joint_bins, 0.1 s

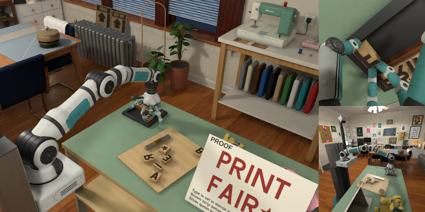R joints -6 67 46 1 69 7, 771 85 39, -5 1 -100, 100 -2 -5, 38, tips 0 -45 149, 112 -36 129, 9 15 147, -10 15 148, -110 -35 130. Torso joints 654. Base. Camera -299 -827 1044, 65 52 -56, 63 -78 1

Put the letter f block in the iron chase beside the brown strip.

129 127 130 128 127 127 37 128 128 128 128 128 128 128 128 128 128 128 128 128 128 128 128 128 128 128
